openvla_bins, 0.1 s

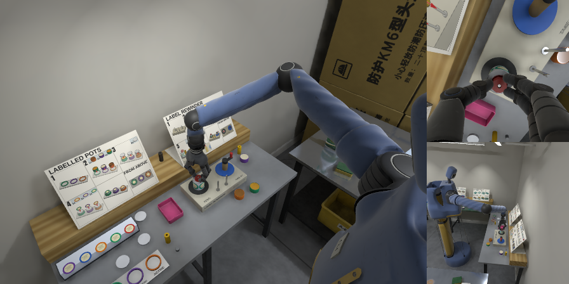R -81 173 1350, 0 74 67, 91 29 -31, 19, tips 0 -20 176, 15 19 178, -15 22 178. Base. Camera 1155, 0 -75 -66

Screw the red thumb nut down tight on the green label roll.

129 128 129 128 156 153 7 128 128 128 128 128 128 128 128 128 128 128 128
